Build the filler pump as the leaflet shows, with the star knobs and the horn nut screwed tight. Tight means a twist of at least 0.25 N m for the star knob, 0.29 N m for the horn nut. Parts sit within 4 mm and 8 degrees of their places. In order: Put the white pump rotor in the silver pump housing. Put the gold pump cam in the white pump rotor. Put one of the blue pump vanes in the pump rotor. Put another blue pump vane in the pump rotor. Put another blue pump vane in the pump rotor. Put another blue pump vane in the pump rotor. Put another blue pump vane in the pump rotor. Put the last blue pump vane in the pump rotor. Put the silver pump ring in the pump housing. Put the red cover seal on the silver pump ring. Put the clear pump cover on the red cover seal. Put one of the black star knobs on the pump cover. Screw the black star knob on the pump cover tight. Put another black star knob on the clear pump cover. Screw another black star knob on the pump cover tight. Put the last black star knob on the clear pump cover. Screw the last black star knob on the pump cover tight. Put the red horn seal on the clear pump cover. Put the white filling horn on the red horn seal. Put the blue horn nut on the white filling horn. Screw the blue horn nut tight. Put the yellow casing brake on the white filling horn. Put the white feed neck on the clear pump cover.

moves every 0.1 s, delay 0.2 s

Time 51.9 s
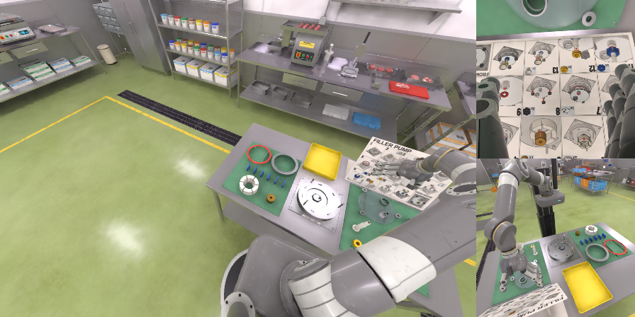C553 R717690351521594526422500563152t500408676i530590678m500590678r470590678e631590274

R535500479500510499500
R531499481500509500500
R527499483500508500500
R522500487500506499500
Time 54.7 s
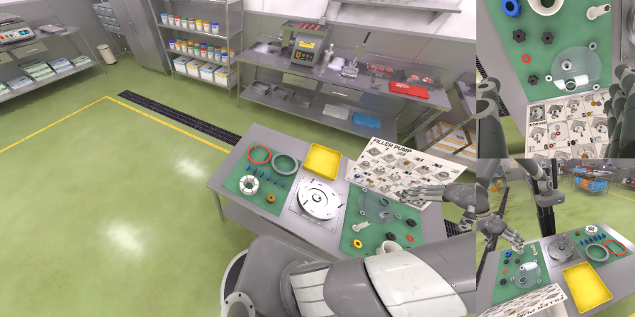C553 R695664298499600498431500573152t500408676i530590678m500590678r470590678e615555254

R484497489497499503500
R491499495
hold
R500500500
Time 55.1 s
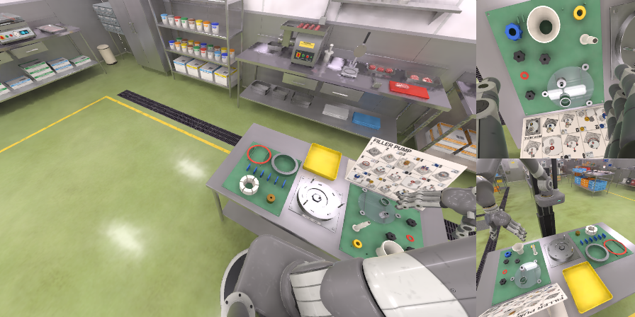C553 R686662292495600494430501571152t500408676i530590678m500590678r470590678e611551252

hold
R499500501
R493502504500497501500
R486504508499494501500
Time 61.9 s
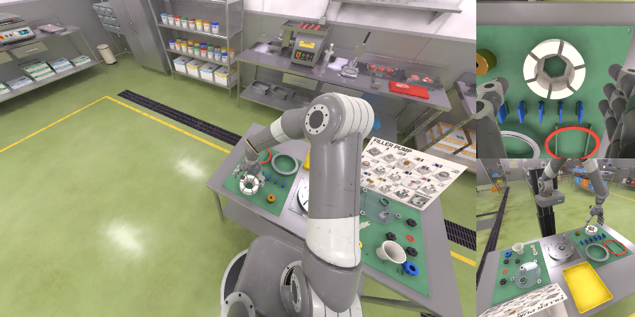C553 R517705362501600499417501555139t500419678i530582679m500582679r470582679e550558311

R500500500t500504499i500497499m500497499r500497499
R501503500i500496500m500496500r500496500
R501508500i500496500m500496500r500496500
R501512500t500504501i500498501m500498501r500498501
R501515500t500500499i500498500m500498500r500498500
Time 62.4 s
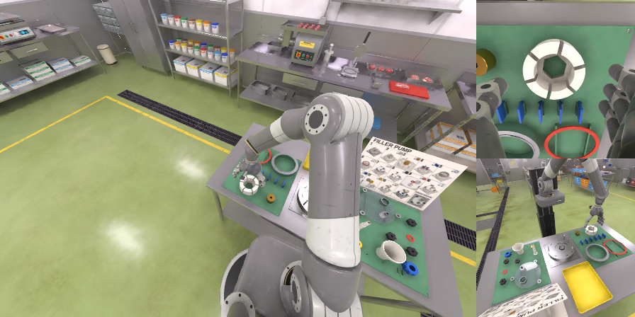C553 R517706362500600500417501555136t500420676i530580678m500580678r470580678e549559312

R501517500t500503501i500497500m500497500r500497500
R501518500t500499499i500499499m500499499r500499499
R501518500t500504501i500499500m500499500r500499500
R501517499t500498500i500501500m500501500r500501500e501511508
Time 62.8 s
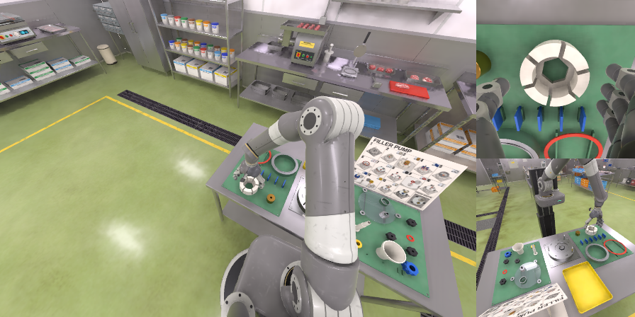C553 R517713362500600499416501555131t500422676i530576678m500576678r470576678e548564316

R500514499t500498500i500501500m500501500r500501500
R500509500
R500504500
hold
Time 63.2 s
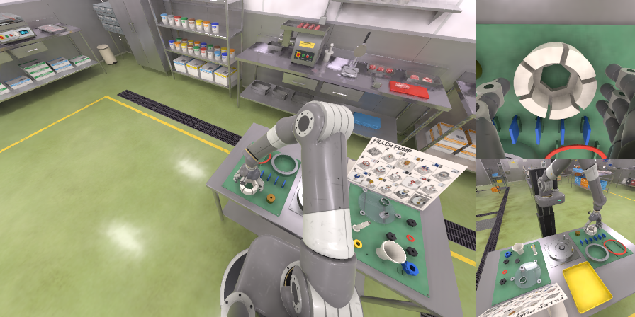C553 R517720362500600499417501555133t500421676i530577678m500577678r470577678e548568319

hold
Rt500504500i500496500m500496500r500496500
R500500500t500505500i500495500m500495500r500495500
hold
Rt500503500i500495500m500495500r500495500
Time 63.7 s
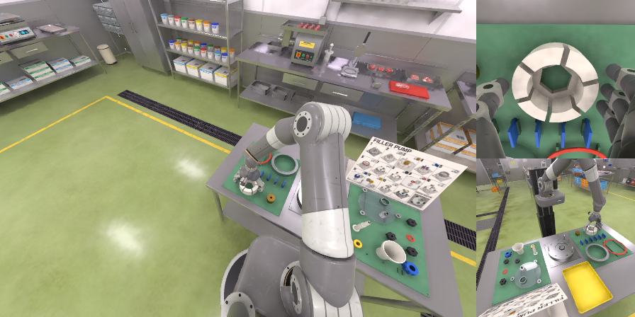C553 R518720362500600500417501555129t500422676i530575678m500575678r470575678e548568319

Ri500495500m500495500r500495500
Rt500502500i500495500m500495500r500495500
Rt500503499i500495500m500495500r500495500
Rt500503499i500495500m500495500r500495500
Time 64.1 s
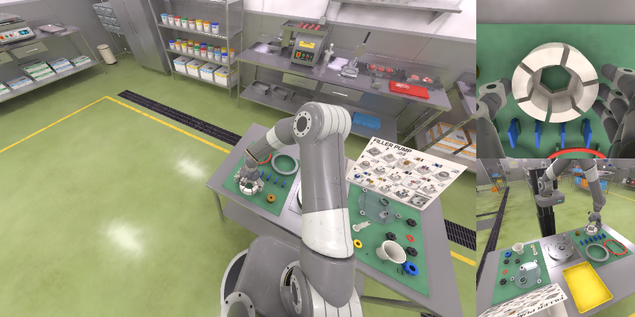C553 R518720362500600500417501555118t500427676i530568678m500568678r470568678e548568319

Rt500503500i500495500m500495500r500495500
Rt500504500i500495500m500500501r500495500
Rt500499500i500495500m500501500r500495500
Rt500499500i500495500r500495500
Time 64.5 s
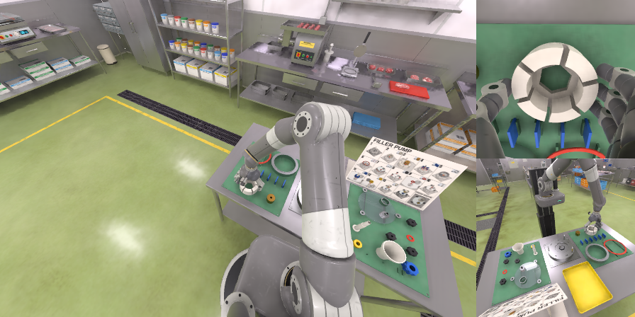C553 R517720362500600500416501555113t500429676i530563678m500566678r470563678e548568319

Ri500495500r500495500
Ri500499500r500495500
Ri500501500r500495500
Rt500508500i500498500m500498500r500498500
Rt500517501i500493500m500493501r500495500
R500495500t500524500i500489500m500489501r500491500
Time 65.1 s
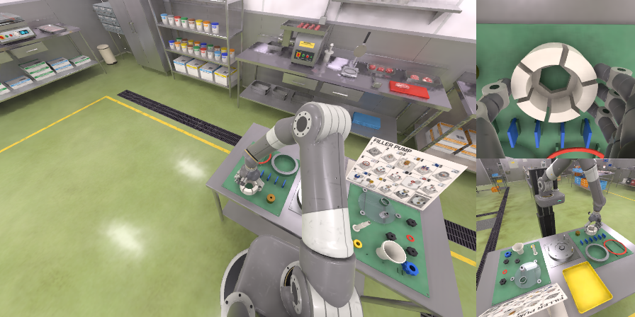C553 R517720362501600500416501555114t500429676i530560678m500567678r470557678e548568319

R500487500t500524500i500488500m500489501r500488500
R500477500t500524500i500486500m500487501r500486500
R501467499
R503463499
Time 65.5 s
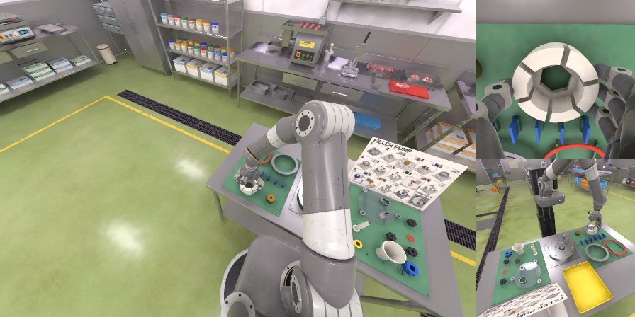C553 R518715362500600500416500555109t500432676i530559678m500565678r470557678e549565316

R507464498500501500500
R514468496500502500500
R522471494499502500500
R529475493499503500500
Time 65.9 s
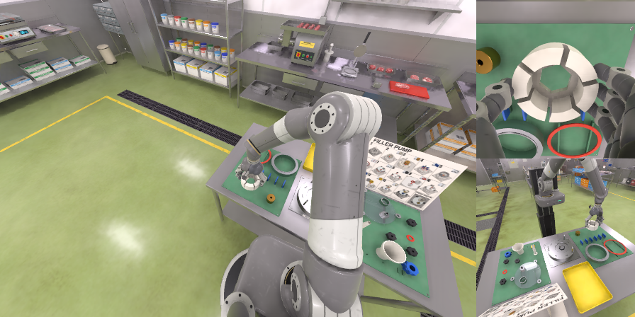C553 R521700361500600501417500556109t500432676i530558678m500565678r470557678e553554308

R534478492500503500500
R537480491500504500500
R538481490499504500500
R538484490499504500500
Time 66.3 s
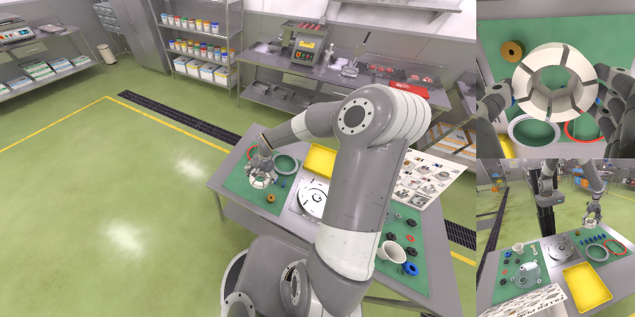C553 R533691358500600501419500559109t500432676i530558678m500565678r470557678e559548300

R539487491500503500500
R540490491500503500500
R540493491499504500500
R541497491499504500500
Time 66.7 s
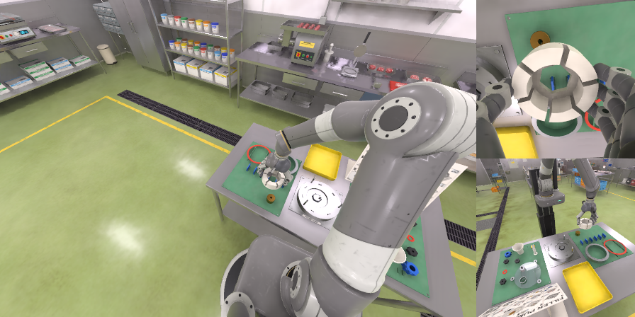C553 R552685353500600501423499564109t500432676i530558678m500565678r470557678e567542289

R542499491500504499500
R543499491500504499500
R542499491500503500500
R542499491499503500500
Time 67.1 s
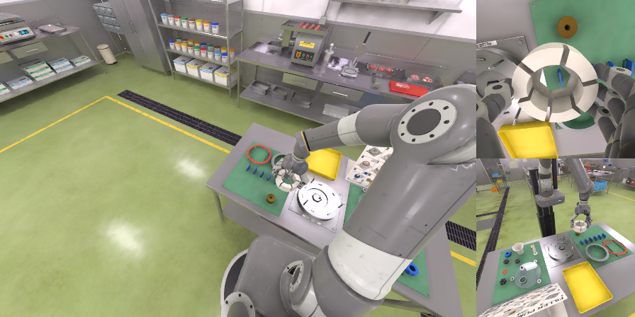C553 R571684349500600500427500568109t500432676i530558678m500565678r470557678e574541284

R542499489499504499500
R541499489500504499500
R541499490500504500500
R541500491500503500500
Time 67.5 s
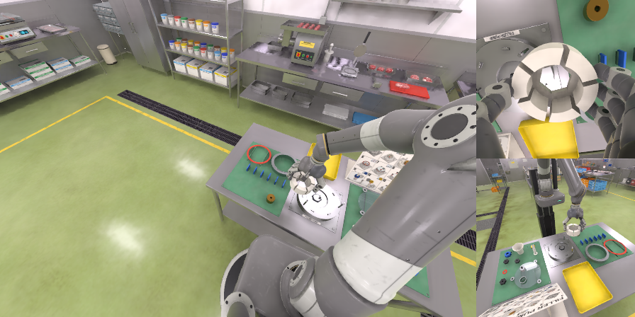C553 R589684344500600500431500572109t500432676i530558678m500565678r470557678e580541280

R540500492500503499500
R537503492500503499500
R531509493500503500500
R524518495500503500500
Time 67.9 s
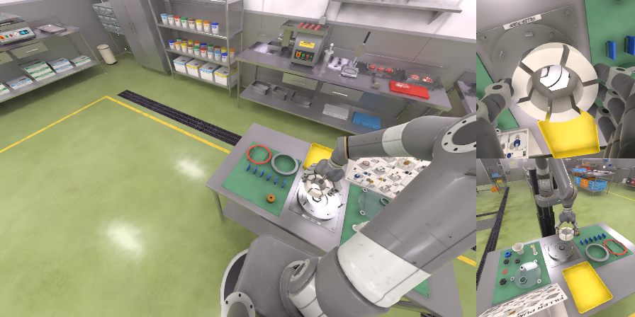C553 R606685341500600500434500575109t500432676i530558678m500565678r470557678e587543277

R517525498
R509530499
R502532499
R499530500
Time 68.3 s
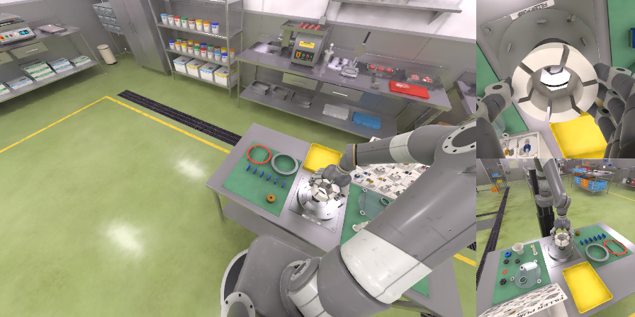C553 R614694339500600499436500577109t500432676i530558678m500565678r470557678e593547280

R499523501
R500514500
R500505500
hold
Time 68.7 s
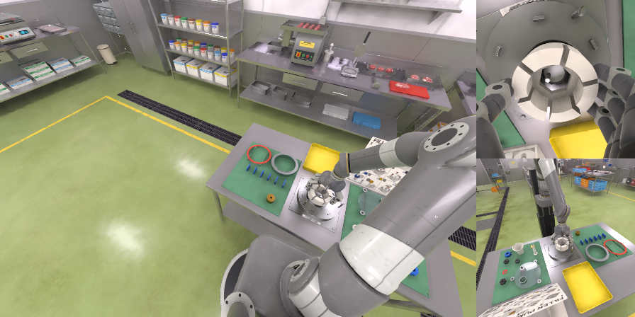C553 R614707339500600500436500577109t500432676i530558678m500565678r470557678e598556287

hold
hold
R500500499
R501502498
R501503498
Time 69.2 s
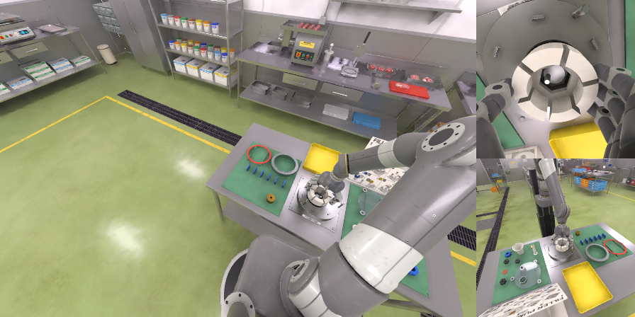C553 R614708339500600500436500577109t500432676i530558678m500565678r470557678e598556288

R500503499
R499503499
R499503499
R500503500
